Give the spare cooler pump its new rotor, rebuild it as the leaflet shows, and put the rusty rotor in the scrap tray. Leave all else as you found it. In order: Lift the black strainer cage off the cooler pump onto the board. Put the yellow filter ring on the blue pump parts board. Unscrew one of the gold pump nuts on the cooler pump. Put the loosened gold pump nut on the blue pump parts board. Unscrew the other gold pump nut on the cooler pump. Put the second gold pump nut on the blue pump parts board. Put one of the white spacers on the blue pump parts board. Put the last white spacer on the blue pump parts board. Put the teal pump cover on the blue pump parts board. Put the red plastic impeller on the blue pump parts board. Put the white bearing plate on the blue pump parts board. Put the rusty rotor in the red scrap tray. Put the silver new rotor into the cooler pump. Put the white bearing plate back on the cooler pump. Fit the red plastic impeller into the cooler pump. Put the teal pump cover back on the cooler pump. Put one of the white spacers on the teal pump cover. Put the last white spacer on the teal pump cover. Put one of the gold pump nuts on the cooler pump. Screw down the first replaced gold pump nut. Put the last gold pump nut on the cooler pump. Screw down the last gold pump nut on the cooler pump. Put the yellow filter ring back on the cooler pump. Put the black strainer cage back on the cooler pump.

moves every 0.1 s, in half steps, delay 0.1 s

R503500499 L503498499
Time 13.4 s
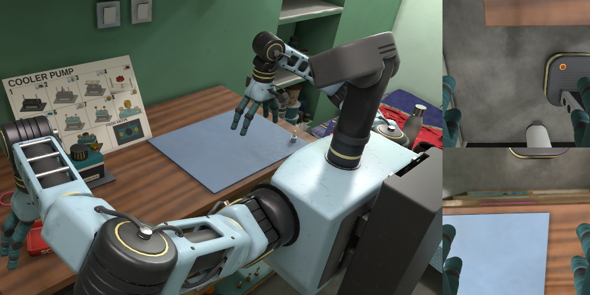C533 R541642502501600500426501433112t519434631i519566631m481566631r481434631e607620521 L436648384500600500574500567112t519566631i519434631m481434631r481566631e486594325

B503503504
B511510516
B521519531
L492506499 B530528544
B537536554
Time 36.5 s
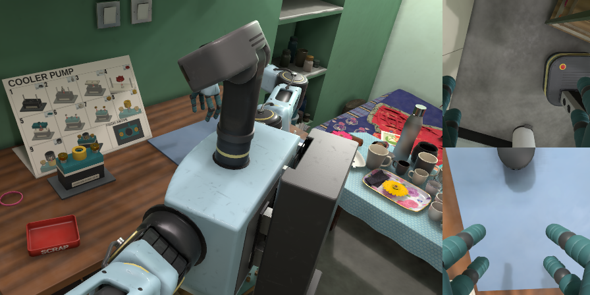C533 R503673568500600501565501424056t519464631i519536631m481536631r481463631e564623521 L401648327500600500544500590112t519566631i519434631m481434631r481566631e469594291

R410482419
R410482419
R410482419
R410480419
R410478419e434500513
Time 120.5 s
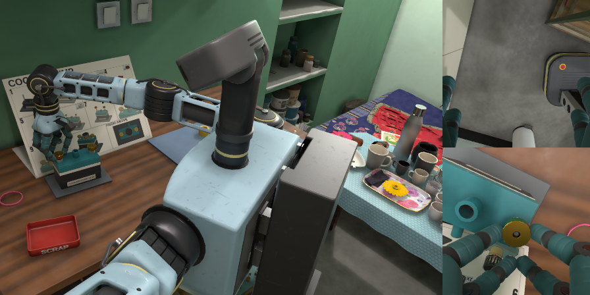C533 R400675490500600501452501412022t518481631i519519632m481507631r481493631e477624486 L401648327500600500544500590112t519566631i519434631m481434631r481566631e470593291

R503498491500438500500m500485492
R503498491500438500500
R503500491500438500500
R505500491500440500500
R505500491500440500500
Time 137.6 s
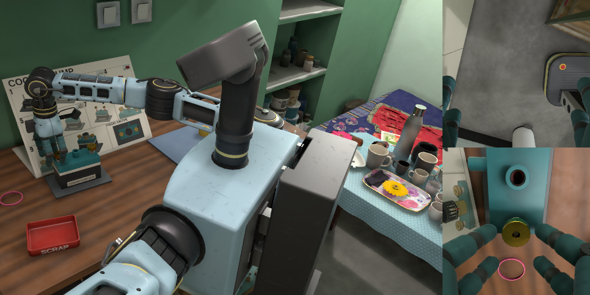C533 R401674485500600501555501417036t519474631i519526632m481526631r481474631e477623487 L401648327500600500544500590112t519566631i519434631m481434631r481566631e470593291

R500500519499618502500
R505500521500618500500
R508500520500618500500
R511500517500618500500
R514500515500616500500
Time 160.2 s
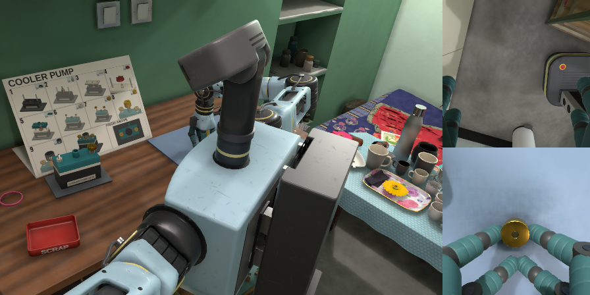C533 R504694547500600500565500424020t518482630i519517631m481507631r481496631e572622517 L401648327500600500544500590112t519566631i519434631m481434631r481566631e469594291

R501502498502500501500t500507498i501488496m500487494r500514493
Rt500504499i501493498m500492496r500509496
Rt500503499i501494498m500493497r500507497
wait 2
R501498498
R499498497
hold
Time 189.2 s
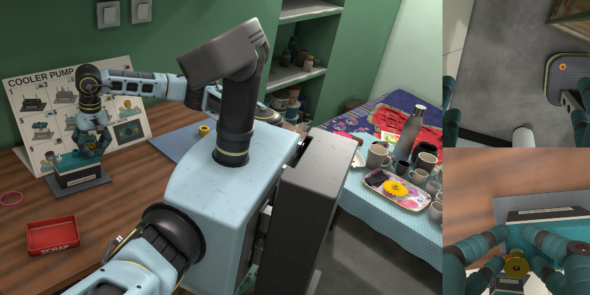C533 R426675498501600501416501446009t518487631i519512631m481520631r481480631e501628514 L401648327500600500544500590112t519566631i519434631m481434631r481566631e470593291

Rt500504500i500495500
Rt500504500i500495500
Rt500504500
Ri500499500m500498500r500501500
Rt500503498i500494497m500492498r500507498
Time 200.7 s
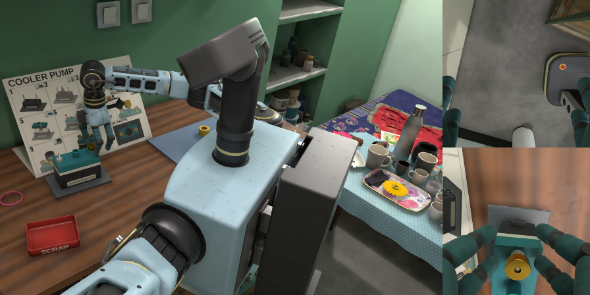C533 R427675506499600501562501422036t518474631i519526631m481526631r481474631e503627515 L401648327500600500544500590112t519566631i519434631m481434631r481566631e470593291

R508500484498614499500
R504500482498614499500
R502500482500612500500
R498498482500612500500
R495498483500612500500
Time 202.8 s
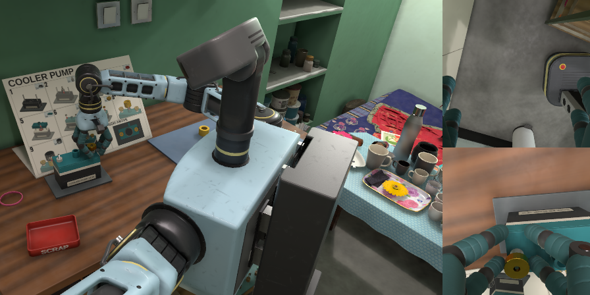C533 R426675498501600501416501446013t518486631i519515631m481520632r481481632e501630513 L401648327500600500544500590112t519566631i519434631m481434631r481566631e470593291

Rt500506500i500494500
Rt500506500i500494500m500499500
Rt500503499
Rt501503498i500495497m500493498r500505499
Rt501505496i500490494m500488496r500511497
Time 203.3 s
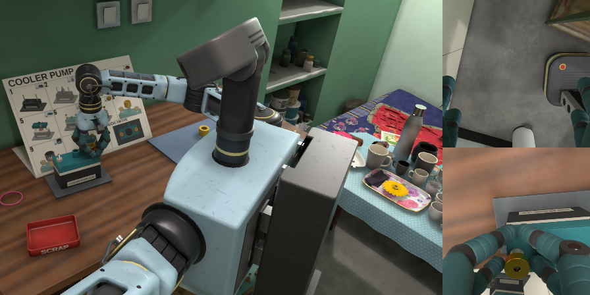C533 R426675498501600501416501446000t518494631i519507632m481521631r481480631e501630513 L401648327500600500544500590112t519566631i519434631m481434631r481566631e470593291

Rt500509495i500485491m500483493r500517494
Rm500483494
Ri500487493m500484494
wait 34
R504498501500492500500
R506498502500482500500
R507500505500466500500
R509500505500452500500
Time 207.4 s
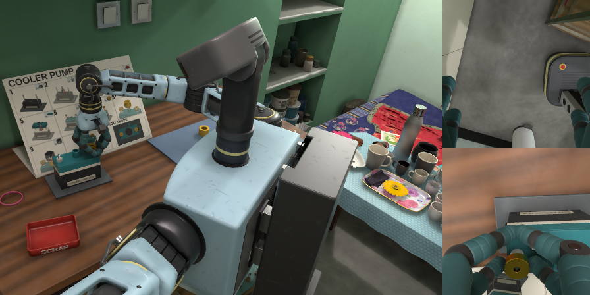C533 R427675498501600501420501440000t518495630i519506630m481519631r481482631e501630513 L401648327500600500544500590112t519566631i519434631m481434631r481566631e470593291

R508498507500444500500
R507498509500442500500
R507498509500442500500
R507500509500442500500
R507500509500442500500
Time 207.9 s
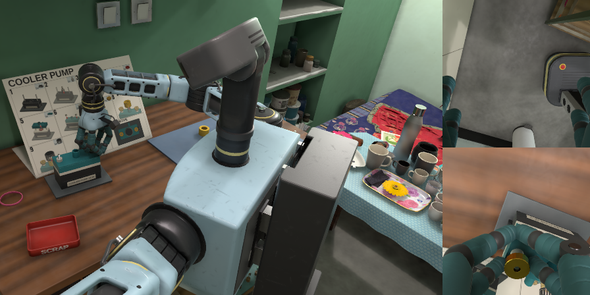C533 R428675500501600501452501412000t518495630i519506630m481519631r481483630e502629514 L401648327500600500544500590112t519566631i519434631m481434631r481566631e470593291

R507498511500440500500
R505498510500440500500
R505500510500442500500
R503500510500442500500
R502500511500442500500
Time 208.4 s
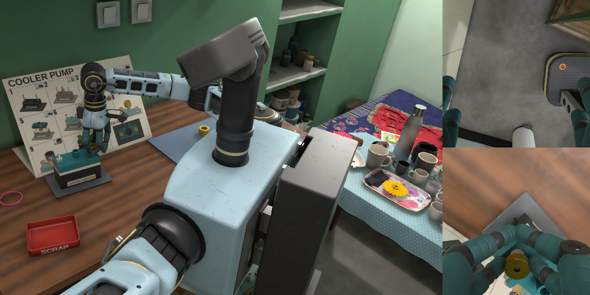C533 R429675502500600501496501400000t518495630i519506630m481518630r481483630e503629515 L401648327500600500544500590112t519566631i519434631m481434631r481566631e470593291

R500500511500440500500
R500500511500440500500
R500498511500442500500
R500498511500442500500
R499498508500442500500
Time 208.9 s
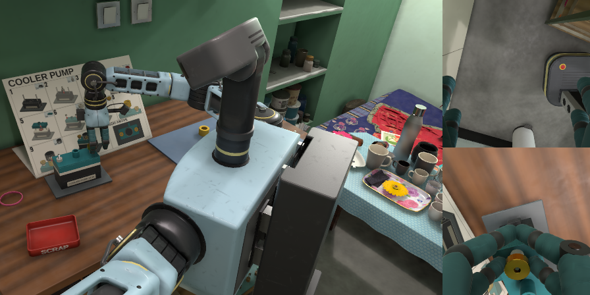C533 R428675504500600501536501407000t518495630i519506630m481518630r481483630e503628515 L401648327500600500544500590112t519566631i519434631m481434631r481566631e470593291

R497498508500440500500
R497498508500440500500
R495500507500442500500
R495500507500442500500
R495498507500442500500
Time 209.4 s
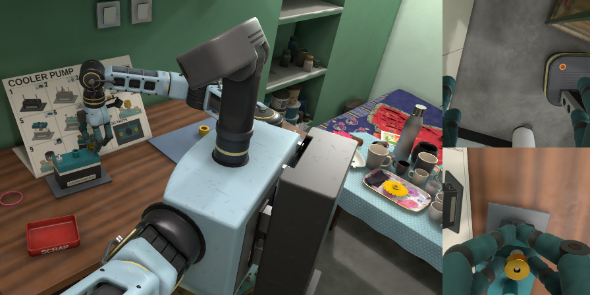C533 R427675506500600501577500436000t518495630i519506630m481518630r481483630e502628515 L401648327500600500544500590112t519566631i519434631m481434631r481566631e470593291

R494498506500440500500
R494498504500440500500
R494498504499442502500
R494498504499442502500
R493498502499442502500
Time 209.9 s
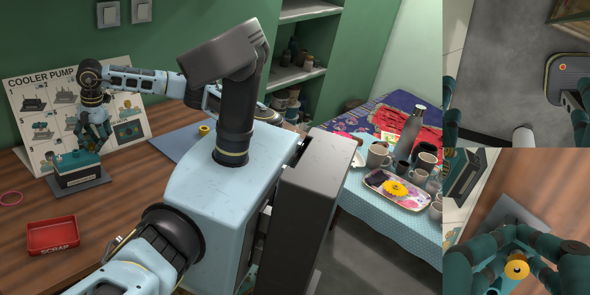C533 R425675507500600500596500472000t518495630i519506630m481518630r481483630e501627514 L401648327500600500544500590112t519566631i519434631m481434631r481566631e470593291

R493498502502440501500
R493498502502440501500
R494498500500440500500
R494498500500442500500
R494498498500442500500
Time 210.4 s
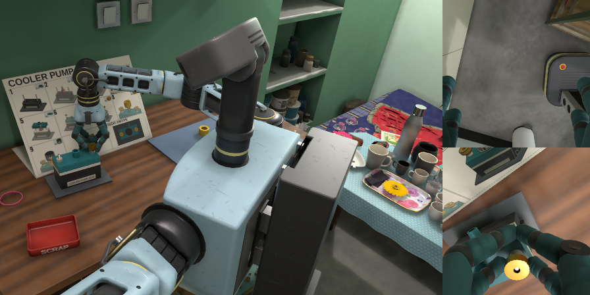C533 R422675507500600500597500522000t518495630i519506630m481518630r481483630e499627512 L401648327500600500544500590112t519566631i519434631m481434631r481566631e470593291

R494498498499442502500
R495498496499440502500
R495498496500440500500
R495498496500442500500
R497500497500450500500
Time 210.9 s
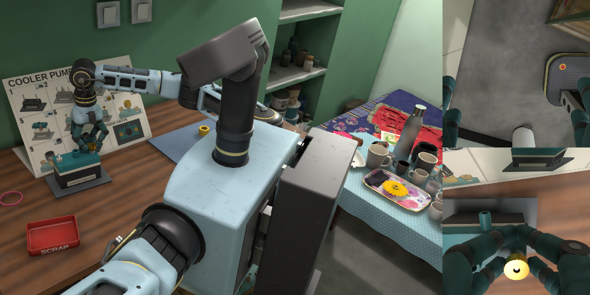C533 R420675506500600500578500563000t518495630i519506630m481518630r481483630e497626511 L401648327500600500544500590112t519566631i519434631m481434631r481566631e470593291

R499500497500460500500
R501498498500474500500
hold
hold
hold
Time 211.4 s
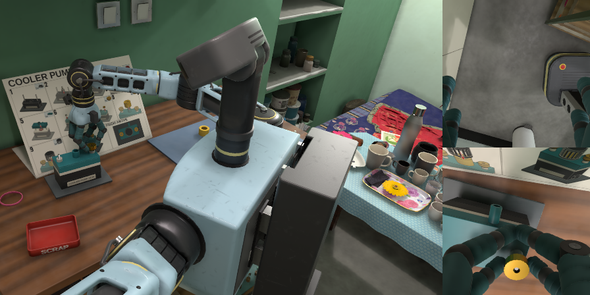C533 R419675505500600500561500579000t518495630i519506630m481518630r481483630e496626510 L401648327500600500544500590112t519566631i519434631m481434631r481566631e470593291

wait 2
Rt500502498i500494496m500490496r500510496
Rt500490500i500508500m500500499r500500499
Rt500481501i500518501m500507500r500493500
Rt500481502i500520502m500509501r500492501
Rt500488501m500508501r500492501
R502500501m500504501r500496501
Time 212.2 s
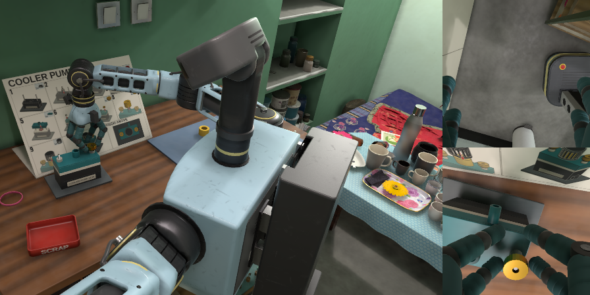C533 R419675505500600500561500579024t518479631i519519631m481522630r481477631e496626510 L401648327500600500544500590112t519566631i519434631m481434631r481566631e470593291

Ri500503500r500499500
R502500501500502500500
R506500502500518500500
R509498505499538502500
R512498508499568502500
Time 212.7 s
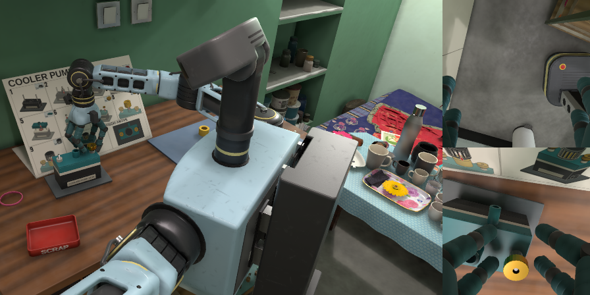C533 R419675506500600500563500578036t518474631i519526631m481526631r481474631e496626510 L401648327500600500544500590112t519566631i519434631m481434631r481566631e470593291

R516500510500590500500
R518500509500606500500e512498508
R521500507500610500500e513498511
R522500504500612500500e515498512
R522500499500612500500
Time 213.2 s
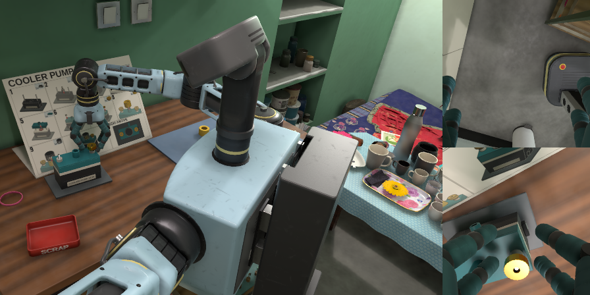C533 R422675507499600500595501530036t518474631i519526631m481526631r481474631e499626512 L401648327500600500544500590112t519566631i519434631m481434631r481566631e470592291

R520496497500612500500
R519498494500612500500
R518498491500612500500
R517500489500614500500
R514500486499614502500
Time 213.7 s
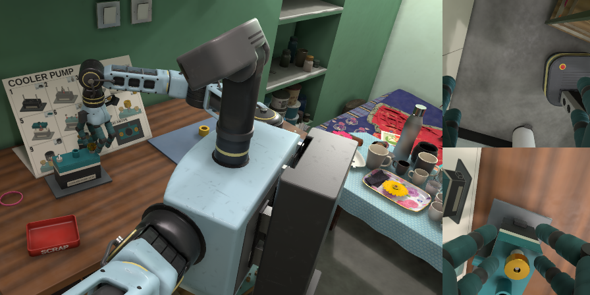C533 R426675506500600501579501439036t518474631i519526631m481526631r481474631e502627515 L401648327500600500544500590112t519566631i519434631m481434631r481566631e470593291

R512500483499612502500
R510500484497612501500
R506498483498612499500
R502500482498612499500
R498500480500612500500
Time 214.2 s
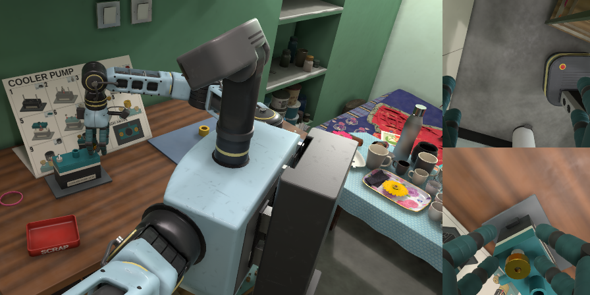C533 R429675503500600501504501400036t518474631i519526631m481526631r481474631e504628516 L401648327500600500544500590112t519566631i519434631m481434631r481566631e470593291

R496500482500612500500
R493498485499610502500
R491498488499596502500
R493500491499574502500
R498500495500546500500
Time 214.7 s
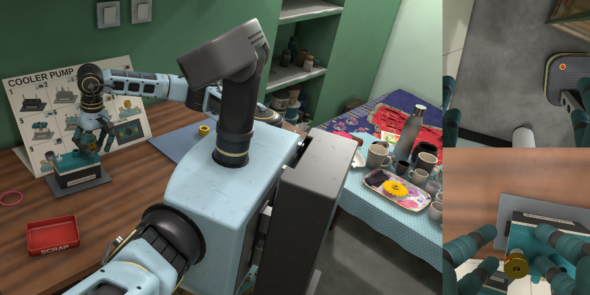C533 R427675499500600501428501430036t518474631i519526631m481526631r481474631e501629514 L401648327500600500544500590112t519566631i519434631m481434631r481566631e470593291

hold
R502498501
hold
hold
Rt500505500i500495500m500495500r500505500
hold
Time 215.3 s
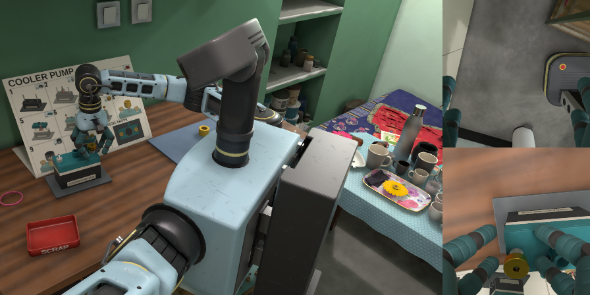C533 R426675498501600501416501446036t518474631i519526631m481526631r481474631e500629513 L401648327500600500544500590112t519566631i519434631m481434631r481566631e470593291

Rt500505500i500495500m500495500r500505500
Rt500505500i500495500m500495500r500505500
Rt500505500i500495500m500495500r500505500
Rt500505500i500495500m500495500r500505500
Rt500505500i500495500m500499500r500500499
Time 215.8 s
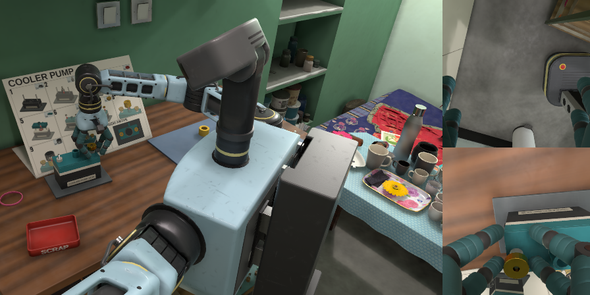C533 R426675498501600501416501446021t518482631i519519631m481520631r481480631e500629513 L401648327500600500544500590112t519566631i519434631m481434631r481566631e470593291

Rt500505500i500495500r500500499
Rt500505500i500495500m500500499
Rt500505500i500495500
Rt500505500i500495500r500500501
Rt500505500i500495500r500500501
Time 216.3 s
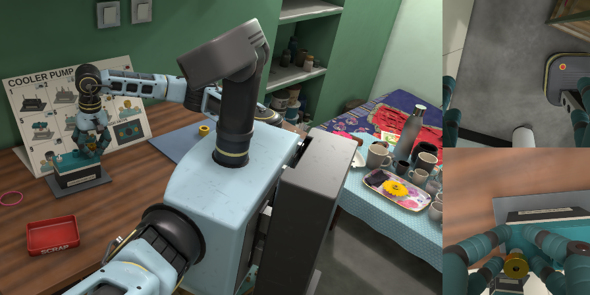C533 R426675498501600501416501446007t518489631i519512631m481520631r481479631e500629513 L401648327500600500544500590112t519566631i519434631m481434631r481566631e470593291

Rt500505500i500495500r500500501
Ri500495500r500500499
Rt500502499i500496498m500496499r500506498
Rt500505497i500491495m500490497r500512496
Rt500508495i500486492m500484495r500517494
Rt500509495i500485492m500484494r500517494
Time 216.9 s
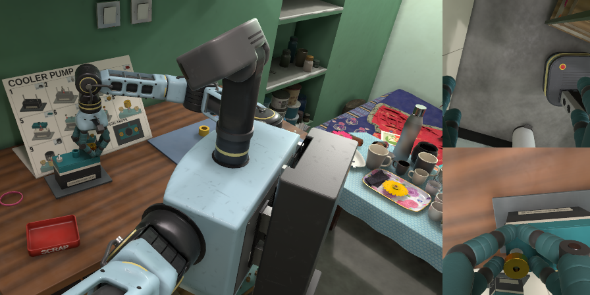C533 R426675498501600501416501446000t518495631i519507631m481519631r481481631e500629513 L401648327500600500544500590112t519566631i519434631m481434631r481566631e470593291

Rm500484494
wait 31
R504498501500496500500
R506498502500486500500
R508498503500472500500
R509500505500458500500
R508500507500448500500
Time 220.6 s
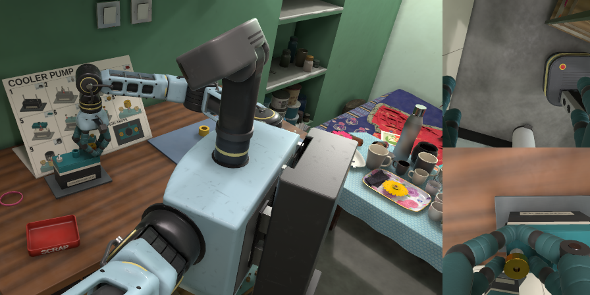C533 R427675498501600501422501437000t518495630i519506630m481519631r481482631e501629514 L401648327500600500544500590112t519566631i519434631m481434631r481566631e470593291

R510498508500442500500
R509498510500440500500
R507498509500440500500
R507498511500442500500
R507498511500442500500
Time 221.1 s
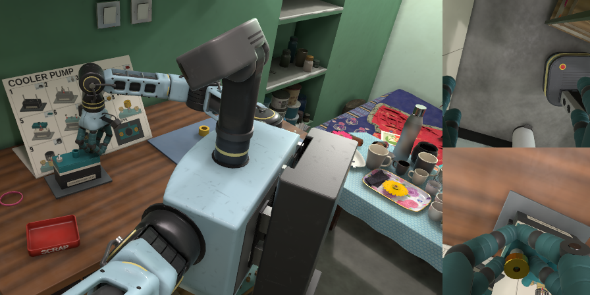C533 R428675500500600501457501410000t518495630i519506630m481519631r481482631e502629515 L401648327500600500544500590112t519566631i519434631m481434631r481566631e470593291

R505500510500442500500
R505500510500442500500
R505498510500442500500
R502498511500442500500
R500498511500440500500
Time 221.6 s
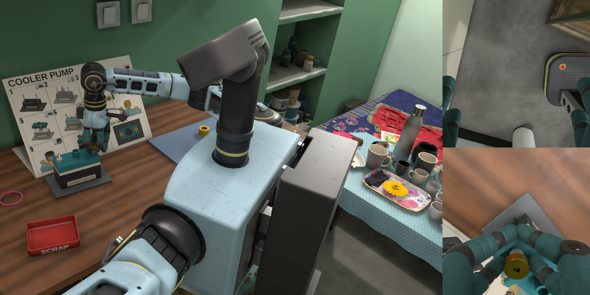C533 R429675502500600501501501400000t518495630i519506630m481519631r481482631e503629515 L401648327500600500544500590112t519566631i519434631m481434631r481566631e470593291

R500498511500440500500
R500500511500442500500
R499500510500442500500
R499500510500442500500
R499500510500442500500
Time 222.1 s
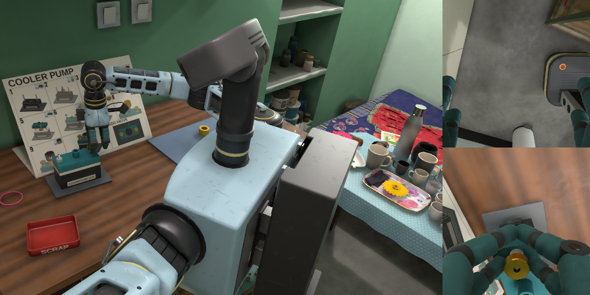C533 R428675505500600501545501411000t518495630i519506630m481519631r481482631e503628515 L401648327500600500544500590112t519566631i519434631m481434631r481566631e470593291

R497500509500442500500
R495500509500440500500
R495500509500440500500
R495500507502442501500
R495498507502442501500
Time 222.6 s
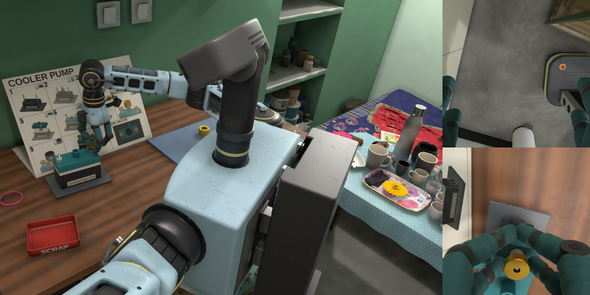C533 R426675506500600500580500440000t518495630i519506630m481519631r481482631e502628515 L401648327500600500544500590112t519566631i519434631m481434631r481566631e470593291

R494498506500442500500
R494498506500442500500
R492498506499442502500
R492498504499440502500
R492498504499440502500
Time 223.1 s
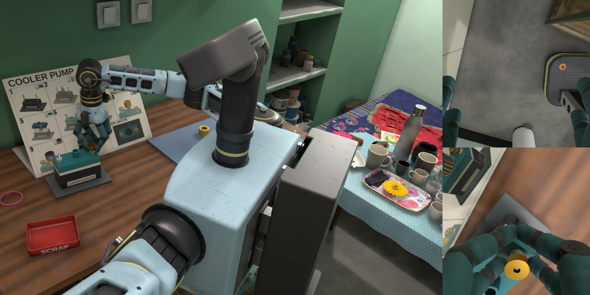C533 R424675507500600500598500482000t518495630i519506630m481519631r481482631e500627514 L401648327500600500544500590112t519566631i519434631m481434631r481566631e470593291

R493500502500442500500
R491498501500442500500
R492498499500442500500
R492498497500440500500
R494498498499442502500
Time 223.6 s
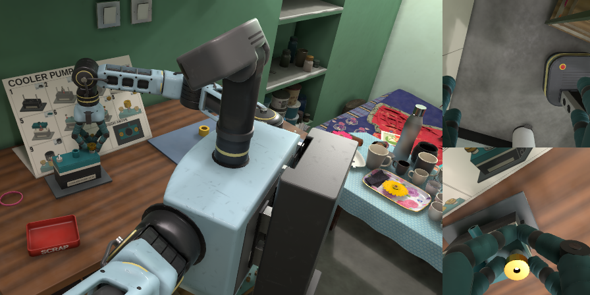C533 R422675507500600500597500523000t518495630i519506630m481519631r481482631e498626512 L401648327500600500544500590112t519566631i519434631m481434631r481566631e470593291

R494498498499442502500
R495498496500442500500
R496500494500440500500
R496500494500446500500
R498498495499456502500
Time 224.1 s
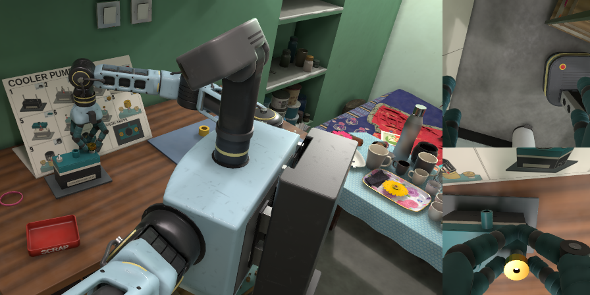C533 R420675506500600500574500567000t518495630i519506630m481519631r481482631e496626511 L401648327500600500544500590112t519566631i519434631m481434631r481566631e470593291

R499498497499468502500
hold
hold
hold
hold
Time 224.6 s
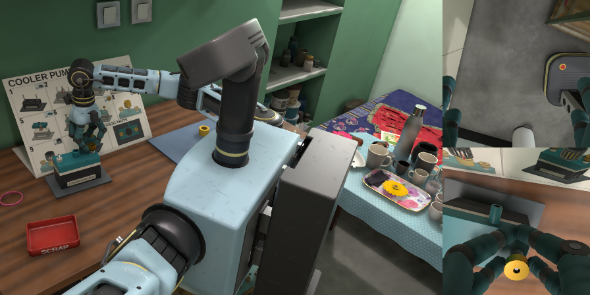C533 R419675505499600500561501579000t518495630i519506630m481519631r481482631e496626510 L401648327500600500544500590112t519566631i519434631m481434631r481566631e470593291

hold
Rt500507496i500487493m500485494r500515494
Rt500499499i500497497m500492497r500508497
Rt500486501i500511501m500502500r500498500
Rt500480501i500520501m500507500r500492500
Rm500508500r500492500
Rr500493500
Rm500503500r500497500
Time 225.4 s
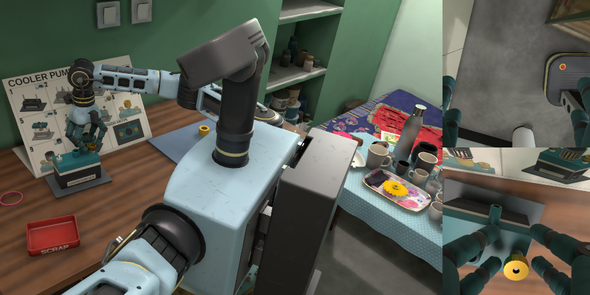C533 R419675505499600500561501579027t518478631i519520631m481523631r481477631e496626510 L401648327500600500544500590112t519566631i519434631m481434631r481566631e470593291

hold
R504500501500506500500
R505500504500522500500
R508500507500546500500
R514498509500574500500
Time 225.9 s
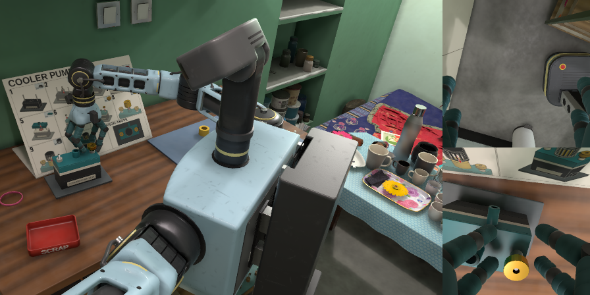C533 R419675506499600500567501574036t518474631i519526631m481526631r481474631e496626510 L401648327500600500544500590112t519566631i519434631m481434631r481566631e470593291

R518498509500596500500
R521500507500608500500
R520500505500612500500
R520500503500612500500e514500509
R520500498500612500500e514496509
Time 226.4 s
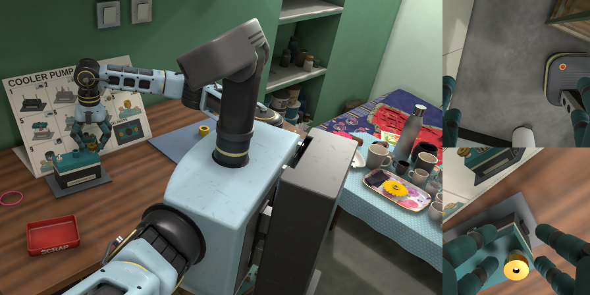C533 R423675507499600500600501508036t518474631i519526631m481526631r481474631e499627513 L401648327500600500544500590112t519566631i519434631m481434631r481566631e470593291

R520500497500612500500
R520500492500612500500
R519498490500612500500
R517498489500614500500
R514498486498614499500
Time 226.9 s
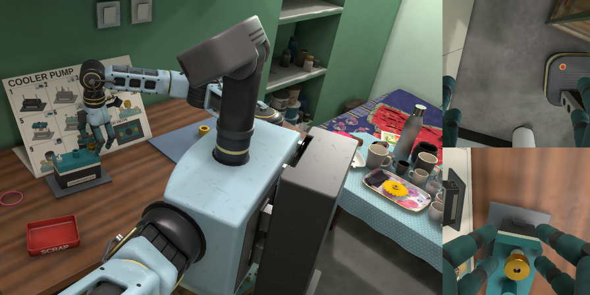C533 R427675506499600501570501429036t518474631i519526631m481526631r481474631e503627515 L401648327500600500544500590112t519566631i519434631m481434631r481566631e470592291

R510500484498612499500
R509500482498612499500
R505500480500612500500
R502498482500612500500
R498498482499612502500
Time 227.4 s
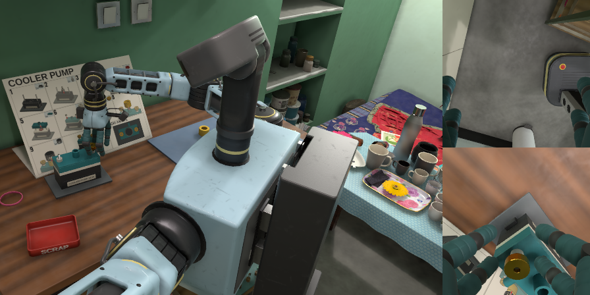C533 R429675502500600501490501400036t518474631i519526631m481526631r481474631e503628515 L401648327500600500544500590112t519566631i519434631m481434631r481566631e470592291

R495500483499612502500
R493500485500606500500
R493500489500590500500
R494500494500566500500
R499500497499538502500
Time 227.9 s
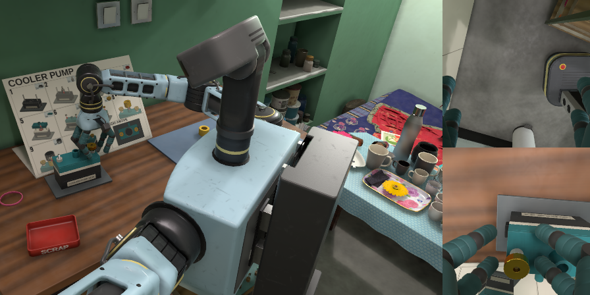C533 R427675498501600501422501437036t518474631i519526631m481526631r481474631e501629514 L401648327500600500544500590112t519566631i519434631m481434631r481566631e470592291

hold
R502498501
hold
hold
Rt500505500i500495500m500496500r500505500
hold
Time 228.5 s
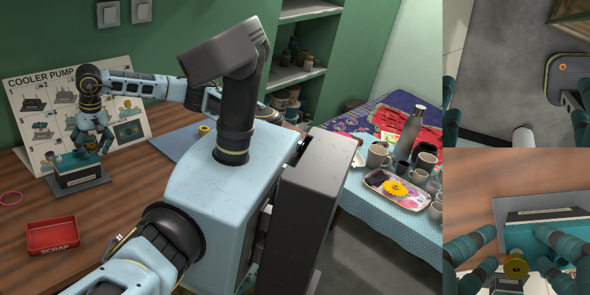C533 R426675498500600501416501446036t518474631i519526631m481526631r481474631e501630513 L401648327500600500544500590112t519566631i519434631m481434631r481566631e470592291

Rm500496500r500505500
Rt500505500i500495500m500496500r500505500
Ri500495500m500496500r500505500
Rt500504500m500496500r500505500
Rt500504500i500495500m500496500r500505500
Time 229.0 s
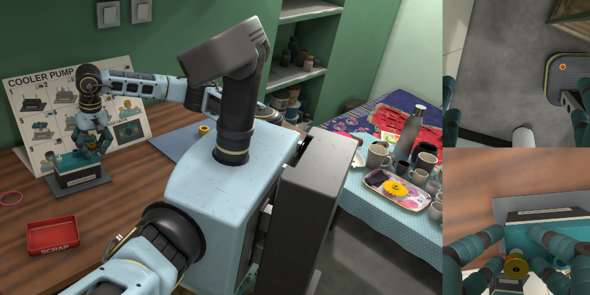C533 R426675498500600501416501446020t518482631i519518631m481520631r481481631e501630513 L401648327500600500544500590112t519566631i519434631m481434631r481566631e470592291

Rt500504500i500495500m500496500r500499500
Rt500504500m500501500r500499500
Rt500504500i500495500m500501500
Rt500504500i500495500
Rt500504500
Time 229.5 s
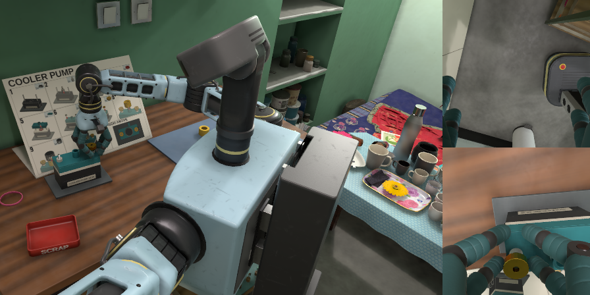C533 R426675498500600501416501446008t518488631i519512631m481520631r481480631e501630513 L401648327500600500544500590112t519566631i519434631m481434631r481566631e470592291

Rt500505500i500495500
Rt500505500i500495500
Rt500505500i500495500
Rt500502499i500497499m500496499r500505499
Rt500505497i500491496m500489497r500512496
Rt500509495i500485492m500483494r500518494
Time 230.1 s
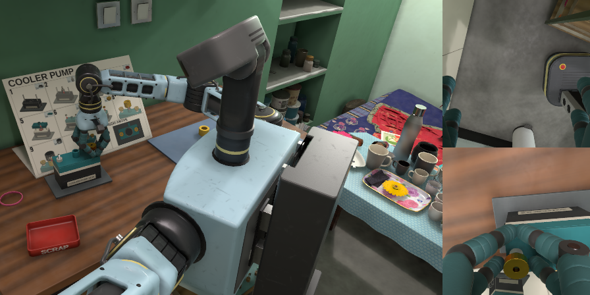C533 R426675498500600501416501446000t518494631i519507632m481520631r481480631e501630513 L401648327500600500544500590112t519566631i519434631m481434631r481566631e470592291

Rt500510495i500484492m500482494r500519493
hold
Ri500485492
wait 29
R504500501500498500500
R506500502500488500500
R508498503500476500500
R509498505500460500500
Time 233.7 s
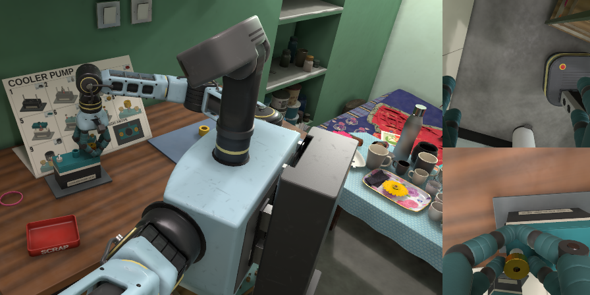C533 R426675498500600501418501443000t518494630i519505630m481518631r481483631e501630513 L401648327500600500544500590112t519566631i519434631m481434631r481566631e470592291

R509498505500450500500
R510498508500442500500
R510498508500440500500
R507500509500440500500
R507500509500442500500m500483493
